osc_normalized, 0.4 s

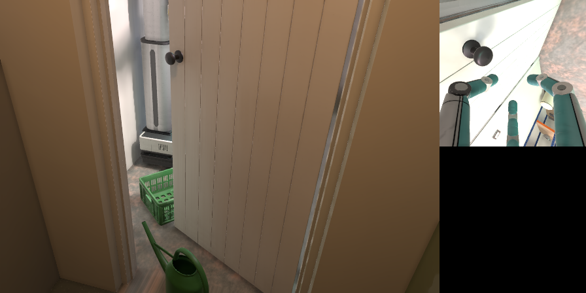R 320 -609 1056, 22 -67 -71, 75 58 -31, 58, tips 0 -37 147, 31 18 147, -32 19 147. Camera 750 -2188 1435, -19 84 -50, 97 25 5

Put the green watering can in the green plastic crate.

[-0.596, -0.114, 0.024, -0.046, 0.077, -0.226, 0.18, 0.000, 0.000, 0.000, 0.000, 0.000, 0.000, 0.000, 0.000, 0.000]
